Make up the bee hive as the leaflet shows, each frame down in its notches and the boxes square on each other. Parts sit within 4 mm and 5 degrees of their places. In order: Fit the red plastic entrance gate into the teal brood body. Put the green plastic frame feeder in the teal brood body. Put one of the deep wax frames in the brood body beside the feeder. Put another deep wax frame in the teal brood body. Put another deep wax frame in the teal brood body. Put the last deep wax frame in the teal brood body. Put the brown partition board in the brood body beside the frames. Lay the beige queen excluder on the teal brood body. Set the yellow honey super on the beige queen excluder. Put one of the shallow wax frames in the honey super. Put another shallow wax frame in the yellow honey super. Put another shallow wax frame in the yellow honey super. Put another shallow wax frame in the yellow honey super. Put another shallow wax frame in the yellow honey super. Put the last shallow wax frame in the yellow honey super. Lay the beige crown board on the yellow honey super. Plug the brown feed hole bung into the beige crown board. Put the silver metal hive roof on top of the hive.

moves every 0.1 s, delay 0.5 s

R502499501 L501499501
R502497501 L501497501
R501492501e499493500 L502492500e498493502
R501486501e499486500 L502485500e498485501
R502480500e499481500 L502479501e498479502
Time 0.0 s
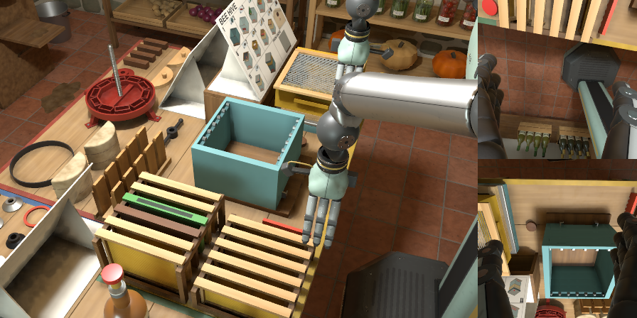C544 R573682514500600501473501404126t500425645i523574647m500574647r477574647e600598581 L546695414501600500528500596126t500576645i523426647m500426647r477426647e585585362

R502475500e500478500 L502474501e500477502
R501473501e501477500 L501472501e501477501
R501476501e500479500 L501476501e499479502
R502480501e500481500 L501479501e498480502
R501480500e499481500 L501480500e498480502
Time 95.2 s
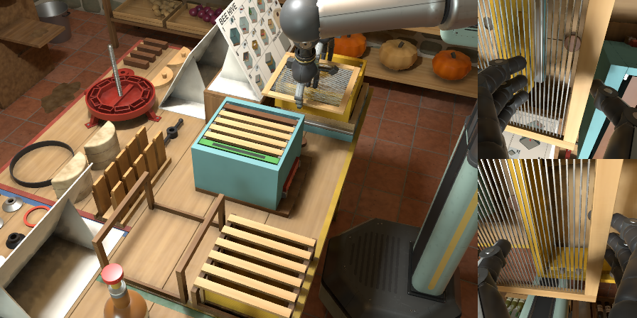C544 R564713584495599485536516592111t500435645i523564646m500564646r477564647e604603648 L549713545510597522464524410071t500546645i523457647m500457647r477457647e534608463

R472498445 L475498453e510493465
R471497445i500492501 L474498453t500485499e512493466
R469497447499500501500 L474498456e512494471
R465498456i500492501m500492501 L470498465e506496485
R461498468 L464498477e500498499
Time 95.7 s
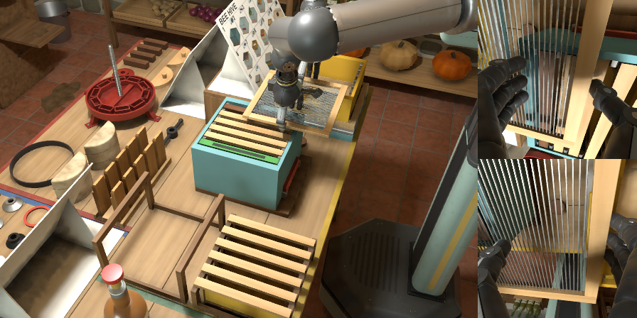C544 R549713556495599485536515592111t500435645i523563647m500563647r477563647e583606626 L534713517510597522464524410070t500545645i523457647m500457647r477457647e537603438

R459499484 L462499493e494499514
R458499495r500492501 L461499505
R466499501 L470499510t500486499
R476498501r500492501 L480499510
R488497498 L491498508
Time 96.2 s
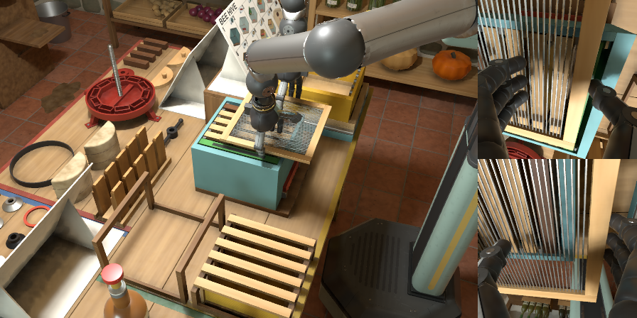C544 R531713533495599486536515592110t500435645i523563647m500563647r477563647e571609600 L516714494510597522464524410069t500544645i523457647m500457647r477457647e542600426

L500497506
hold
Ri500494501 Lt500487499
hold
R499499497 L502499507
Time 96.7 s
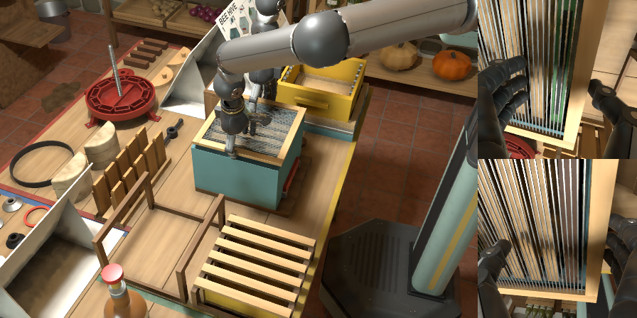C544 R515714534495599485536515592110t500435645i523562647m500563647r477563647e569609590 L500715494510597522464524410069t500544645i523457647m500457647r477457647e539601435

R499503497499501500500 L501503507501501499500
R500507496499501499500i500494502 L500508506501502499500
R500508496m500493502 L501509506
R500506496 L503507505
R501503499i500494501 L502503501
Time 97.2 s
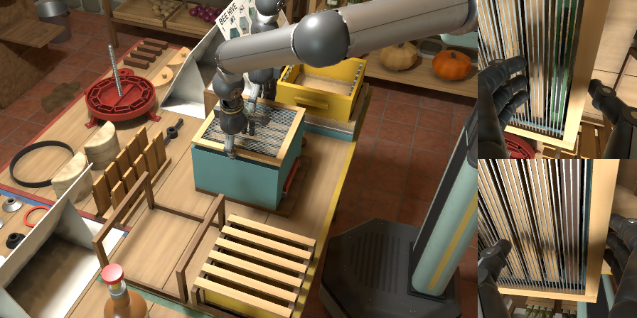C544 R515714534495599485536515592110t500435645i523562647m500563647r477563646e569609590 L500715494510597522464524410069t500544645i523457647m500457647r477457647e539601435

R503501501 L501501498t500488499
R504500505m500494501 L499500494501500499500
R504499507 L498500491t500492499
R503499505499501500500i500499500m500498500r500497501 L499499493t500496500
Ri500504499m500503499r500502500 Lt500504501
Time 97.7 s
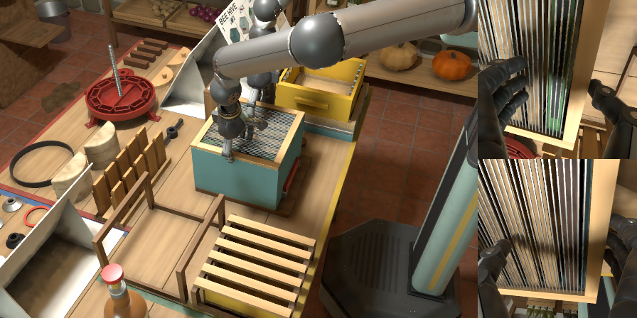C544 R515718534496599486537515592109t500435645i523562647m500562647r477562646e569611588 L499719494511597522463524410068t500542645i523457647m500457647r477457647e538604437

Ri500505499m500505499r500506499 Lt500509501
Rm500505499r500506499 Lt500510500
Lt500507500
hold
R502499503i500501500 L502499502
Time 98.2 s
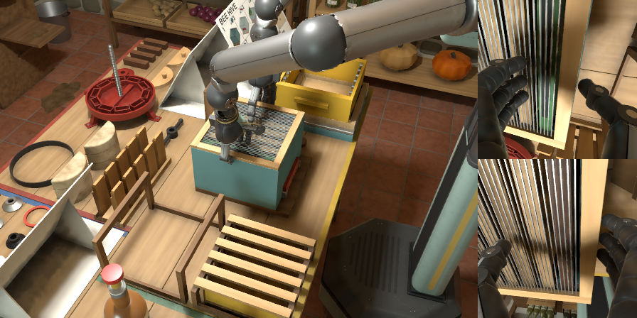C544 R516718536496599485537516591105t500435645i523558648m500558648r477557648e570612591 L498719491512597523463525411060t500535645i523457647m500457647r477457647e538604436

R503499504m500501500
L502499502t500501500
hold
hold
hold
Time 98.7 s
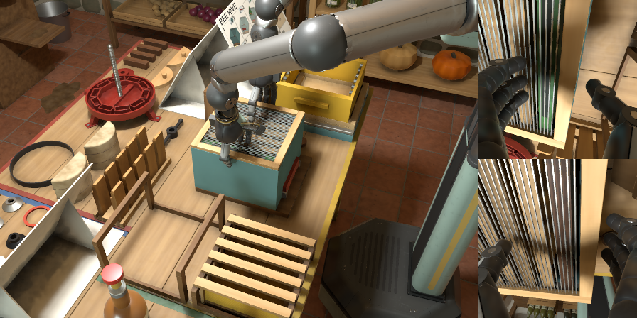C544 R516718536496599485537516591109t500436645i523562647m500562647r477562647e570612591 L498719491512597523463525411069t500544645i523457647m500457647r477457647e538604436

R502487502t500504500i500498500m500498500r500498500 L502488500t500497500i500503500m500503500r500503500
R504476504t500507500i500494500m500494500r500494500 L503477502t500493500i500506500m500507500r500506500
R510475512501500500500t500510500i500491500m500491500r500491500 L508473509t500490500i500510500m500510500r500510500
R519481523t500510500i500489500m500489500r500489500 L516477518499500501500t500489500i500511500m500511500r500511500e497487502
R529489538502499499500t500508500i500489500m500489500r500489500 L525486532498500501500t500496500i500502500m500502500r500502500e495492511
R537496550503499499500t500506500i500489500m500489500r500489500 L534495545497500501500t500488498i500506499m500506499r500506499e494499520
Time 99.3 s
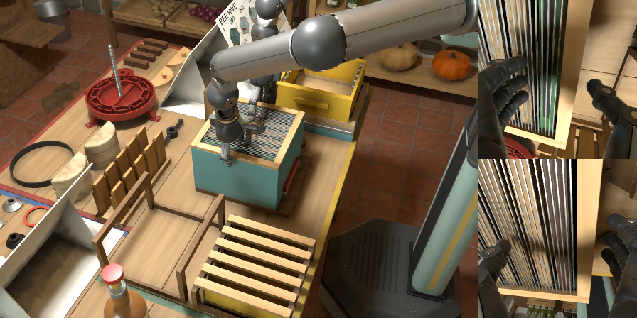C544 R516718536496599485537516591110t500435645i523563647m500563647r477562647e570610593 L498719492512597522463525411069t500544645i523457647m500457647r477457647e538603435

R541500555503500498500t500506500i500489500m500489500r500489500 L539499551497500501500t500498500i500503500m500502500r500503500e491505527
R542499556503500498500t500507500i500489500m500488500r500489500 L541499553497500501500t500496500i500503500m500503500r500503500e491503534
R543501555504499498500t500508500i500488500m500488500r500488500 L542499552497500501500t500489497i500507499m500507499r500507499e492505538
R541502554504499499500t500509500i500488500m500488500r500489500 L541498550497500502500t500501500i500501500m500501500r500501500e493507542
R541505554504500499500t500509500i500495500m500495500r500495500 L542499550497500502500e495507547
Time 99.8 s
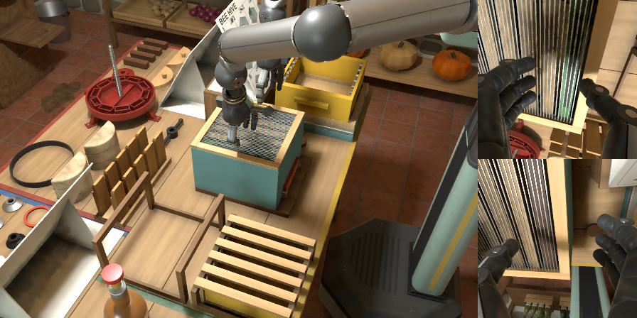C544 R525708549496599488537513592085t500447645i523549647m500549647r477548647e575603612 L506708502510597521463523410049t500534645i523467647m500467647r477467647e537598437

R541507553504500498500t500510500i500495500m500495500r500496500 L541499551497500501500e498507551
R542509554504500498500t500511500 L541499553497500501500t500503501e501507558
R541511553503500499500t500502499i500497499r500497499 L540500552497499502500e506507559
R541511554503500498500t500510498i500493498m500494498r500493498 L542501552497500502500e511508560
R541511553504499498500t500502500i500499500m500500499r500499500 L541505550497500502500e516510559
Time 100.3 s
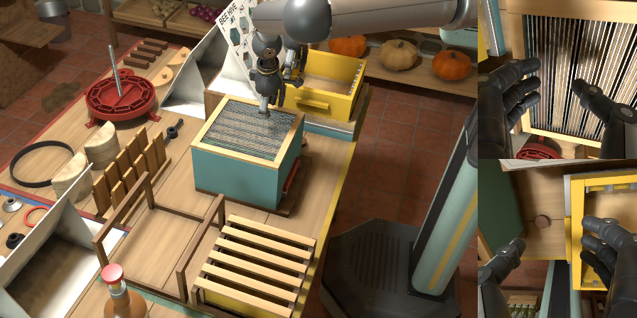C544 R548709580498600494537506593058t500456645i523532647m500532647r477532647e592600638 L528708530508599515462516409036t500527644i523473646m500473646r477473646e534600458

R539511550504499499500t500502500m500499500r500500501 L537515544e520516556
R535509546504500499500t500501501i500503501m500503501r500503501e546508519 L531522538498500501500
R529507536 L523523526
R520505524502500499500r500501500 L514518515500500501500
R509501510 L506509506
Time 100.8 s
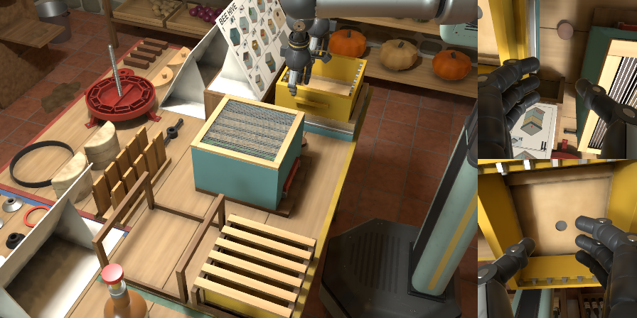C544 R570715611501600501536499593042t500467644i523526646m500527646r477527646e615599655 L550709559505600508462510408042t500531645i523472647m500471646r477472647e538605491

R502499501
L500499498
hold
hold
hold
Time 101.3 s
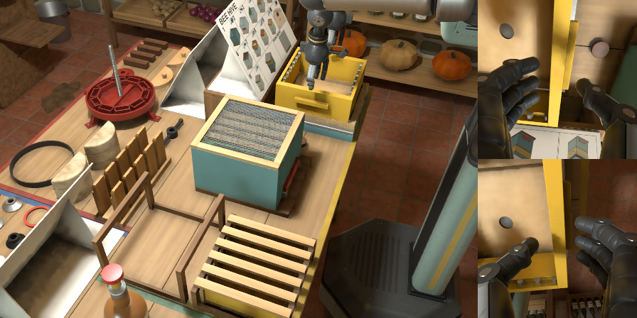C544 R585719632503600505536494593042t500469645i523529647m500529647r477529647e632601661 L564719575503600505462506408042t500531645i523472647m500471646r477471647e547613507

R501499498 L501500498
R500499497 L501500497
hold
hold
hold
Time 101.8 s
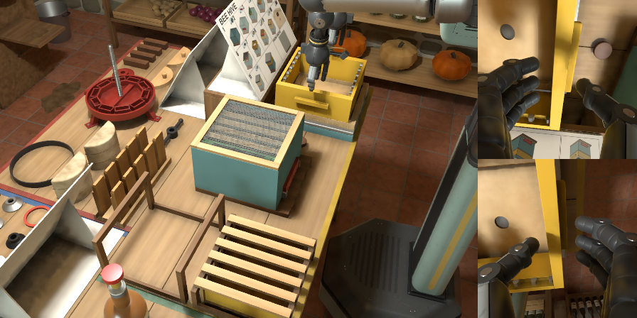C544 R585719632503600505536494593042t500469645i523529647m500529647r477529647e632601661 L563719575503600506462506408042t500531645i523472647m500471646r477471647e547613507

hold
R501506498 L501506498
R500513498 L501513498
R500518498501500500500 L500518498
R499519498501500500500t500502500i500498500m500498500r500498500 L499518498499499500500t500498500i500502500m500501500r500502500
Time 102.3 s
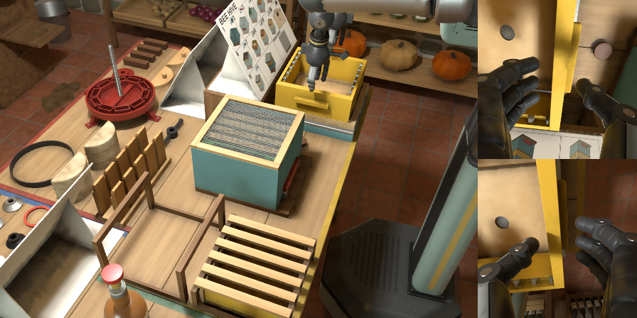C544 R585719632503600506536494593042t500469645i523529647m500529647r477529647e632601661 L563720575503600506462506408042t500531645i523472647m500471646r477471647e547613507

R501516498t500505500i500495500m500495500r500494500 L500516498t500495500i500505500m500505500r500505500
R501511499t500509500i500491500m500491500r500491500 L501512498t500491500i500508500m500508500r500509500
R501506499t500511500i500489500m500489500r500489500 L502506498t500489500i500510500m500510500r500511500
R501502498t500512500i500489500m500489500r500489500 L501502498t500488500i500511500m500511500r500511500
Rt500504499i500498499m500498499r500498499 Lt500497499i500502500m500501500r500502500
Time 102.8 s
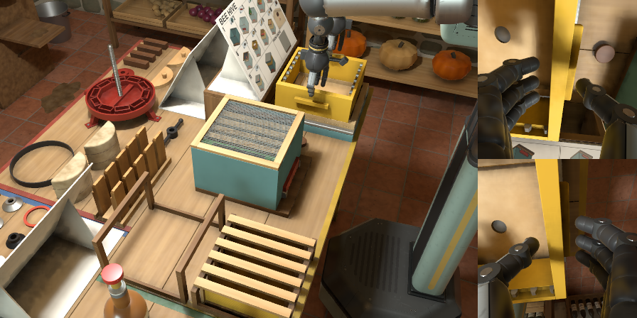C544 R585727631503600506536493593042t500470645i523528647m500529647r477529647e628605659 L563727575503600505463506407042t500531645i523472647m500471646r477472647e549617508

Rt500511496i500495498m500495498r500494498 Lt500489496i500505498m500505498r500505498
Rt500518492i500492497m500492497r500491497 Lt500483492i500509496m500508497r500510496
Rt500523489i500489496m500489496r500488496 Lt500478489i500513495m500512496r500513495
Ri500489496 Lt500480490r500513495
Rt500523489i500488496m500489496r500488496 Lt500479490i500513496m500511496r500514495
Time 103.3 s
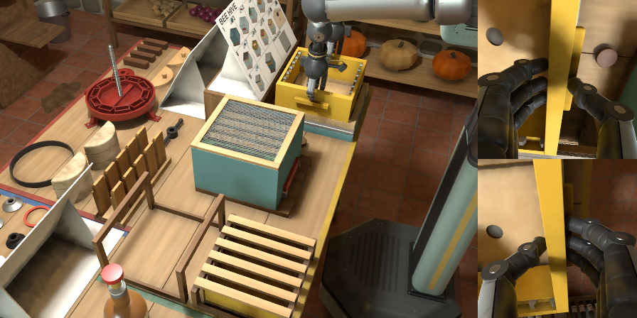C544 R585730631503600506536493593018t500481645i523516647m500516647r477516647e627607659 L563731575503600505463506407019t500519645i523483647m500483647r477483647e550620509

hold
L500498498m500511496
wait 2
R501492499 L499491497
R500484497 L499484496
R497475490 L496475488
R494467481 L494468480e484477483
R491459474 L491459474
R490456471e484480496 L490455471
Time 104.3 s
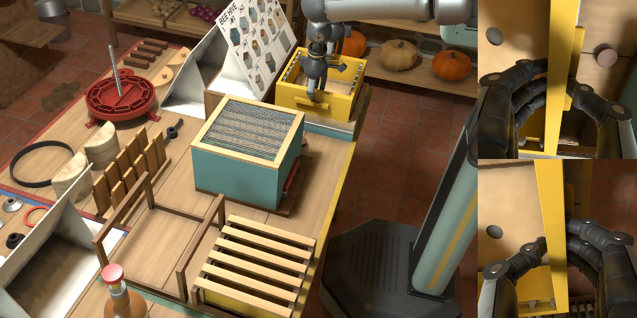C544 R585730631503600506536493593014t500482644i523515646m500515645r477514646e627607659 L563731575503600505463506407014t500516643i523484646m500484646r477484646e549619508

R489454470e482479495 L489454469500500500500
R489453469 L489454468
R486460465 L486460464
R482469460 L482469459
R477480453e451483472 L477481452t500480491i500513495m500512496e492482451
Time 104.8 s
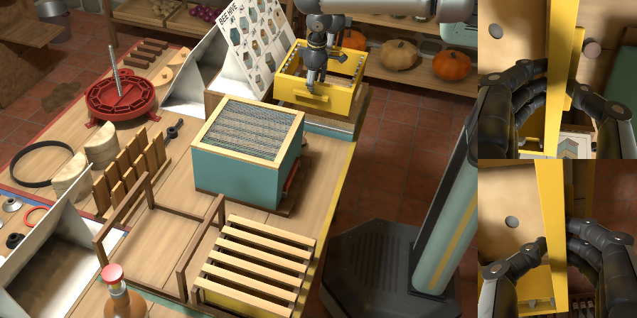C544 R582715623503600506536493593014t500483644i523515646m500515645r477514646e624599659 L560715566503600505463506407014t500516643i523484646m500484646r477484646e541607497

R474490448e446485464 L473491447e496487449
R472496447e450493461 L472496445e498493448
R473498448 L473498446e501495448
R474498449 L473498448
R475499449e462496452 L474499448
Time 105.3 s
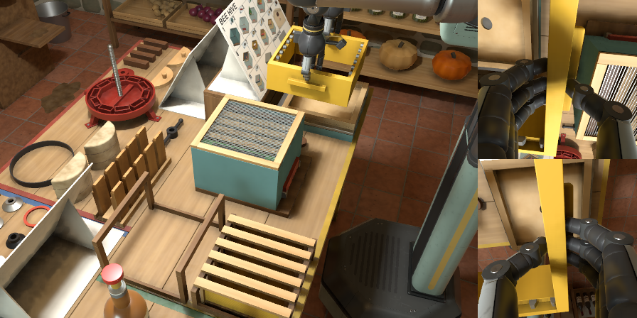C544 R573695604503600506536493593014t500483644i523514646m500515645r477514646e607590650 L551695547503600505463506407014t500516643i523484646m500484646r477484646e534594474

R474499450e466494449 L474499447
R473498449e471499449 L473499447e512496457
R472499449e475505449 L472498446e514496460
R472499452e479506450 L472498450e514496468
R467499461e484506453 L467499458e510499478
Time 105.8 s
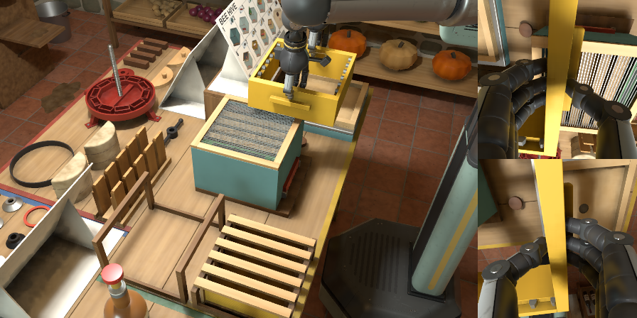C544 R558694575503600507536493593014t500483644i523514646m500515645r477514646e583588627 L536693519503600505463506407014t500515643i523484646m500484646r477484646e535591445

R463499473499500500500e488505458 L462500471e504499492
R460501489 L459500487e495500510
R460501502 L459499499e490501522
R467501508 L467499505e490501522
R476500508r500488495 L477499505e492501519
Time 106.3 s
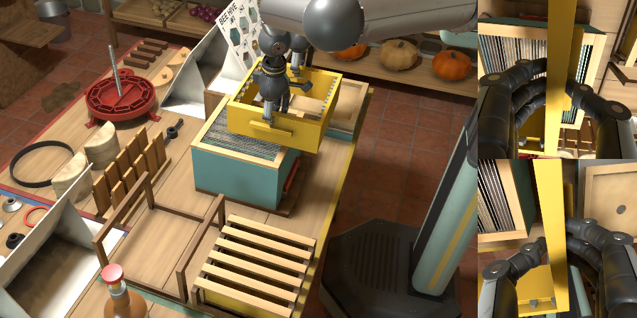C544 R542694547503600507536493593014t500482644i523514646m500514645r477514646e570589599 L520694491504600506463506407014t500515643i523483646m500483646r477484646e543590425

R489498505 L490498502
hold
L502497499500500501500
hold
R501500504 L500499501
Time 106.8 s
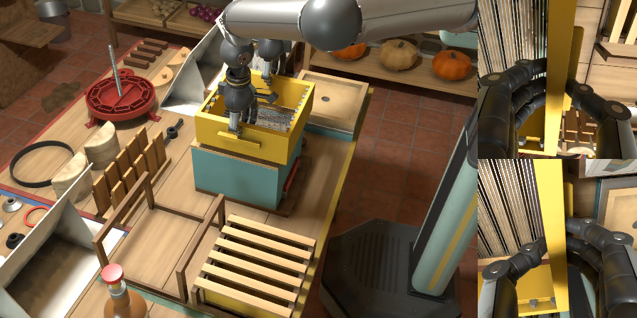C544 R521695543504600506536493593014t500482644i523514646m500514645r477514646e567591586 L499695487504600505463506407014t500515643i523483646m500483646r477483646e539590432

R500505505 L500504503
R501510506501501500500t500517493i500492497m500492497r500491496 L501510505500501500500t500486494i500511496m500510496r500511496
R502511504t500506498i500497499m500497499r500497499 L502511504t500495498i500504499m500503499r500504499
R502508502t500499500i500501500m500501500r500501500 L502508503t500501500i500499500m500499500r500499500
hold
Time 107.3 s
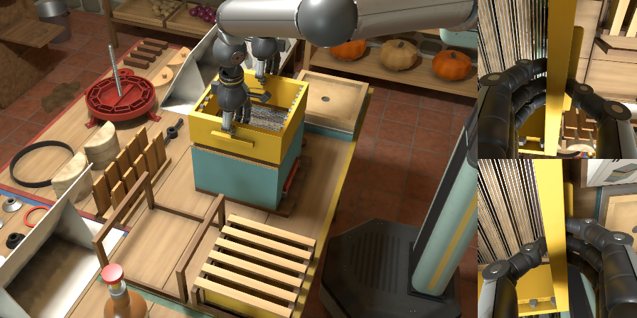C544 R519694543503600506536493593014t500482644i523514646m500514645r477514646e567591585 L498695487503600505463506407014t500515643i523483646m500483646r477484646e539590433

Rt500499500i500501500m500501500 Li500499500m500499500r500499500
Ri500501500m500501500r500501500 L502500502t500500499i500499500m500499500r500499500
Rt500498500i500503500m500503500r500503500 Lt500502500i500497500m500497500r500497500
Rt500493500i500508500m500507500r500509500 Lt500507500i500493500m500493500r500493500
Rt500487500i500511500m500511500r500511500 Lt500509501i500494500m500495500
